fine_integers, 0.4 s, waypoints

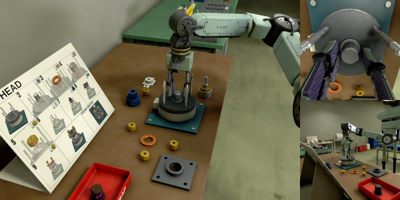R 644 -148 108, 0 0 -100, -100 -2 0, 39. Base. Camera 451 714 643, 28 -79 -55, -95 -32 -1
64370,-14845,10809,-22381,22018,-42,3939,0,0,0

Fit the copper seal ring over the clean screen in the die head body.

64274,-14765,18428,-22390,22026,-16,3937,19,-7,0
